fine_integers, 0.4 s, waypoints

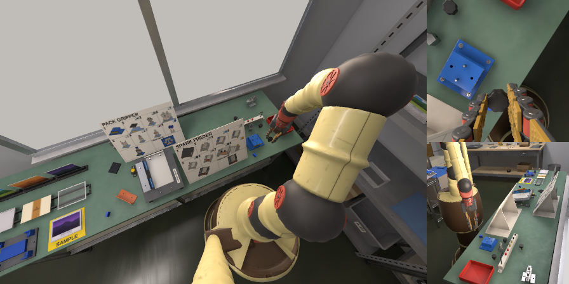R 438 -223 179, 3 -3 -100, -65 -76 0, 26. Base. Camera 41 180 956, 47 -6 -88, -13 -99 0
43806,-22271,17871,29341,-10761,658,2610,0,0,0

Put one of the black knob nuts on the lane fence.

40183,-7122,22110,30712,-5728,1181,1692,4,-9,0
